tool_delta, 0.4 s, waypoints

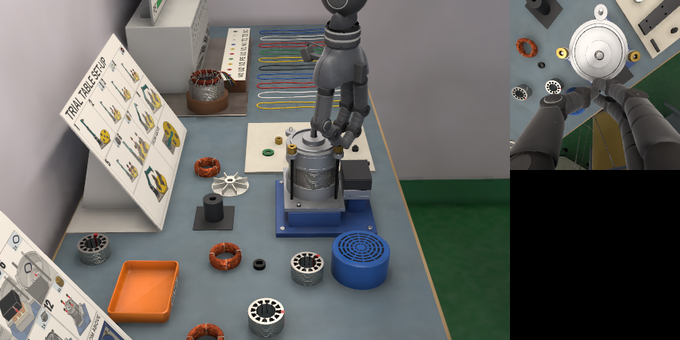R 136 532 961, 0 100 0, 74 0 68, 0, tips 0 -4 174, 15 5 178, -15 6 177. Base. Camera 727, -2 53 85, 100 3 0

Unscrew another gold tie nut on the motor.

R498501505500500411500t500504499i500493497m500495498 B500500500
